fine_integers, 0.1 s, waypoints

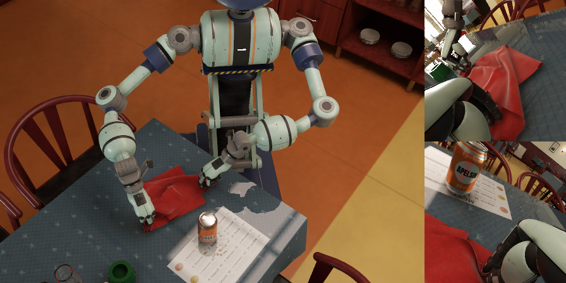R 630 -382 17, 0 1 -100, 93 38 0, 0, tips 15 40 125, 24 48 125, 7 50 126, -10 43 56. L 495 -152 16, 2 -5 -100, -37 93 -5, 28, tips 15 -26 124, 24 -69 126, 7 -69 125, -10 -40 66. Camera 1411 -251 1384, -63 7 -78, 10 99 1
63015,-38243,1660,-17450,-25997,-119,0,1476,3961,12519,2441,4795,12495,692,5039,12587,-998,4346,5558,49519,-15222,1593,-5878,30705,-787,2819,1503,-2580,12424,2398,-6905,12558,666,-6894,12526,-999,-4036,6582

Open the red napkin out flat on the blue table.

63015,-38250,1370,-17258,-26143,-60,0,1672,5803,11799,2088,3962,12138,565,4222,12147,-997,4285,5568,48933,-14067,1216,-5904,30828,-286,3306,1508,-2028,12516,2397,-6943,12565,666,-6930,12565,-997,-4038,6521
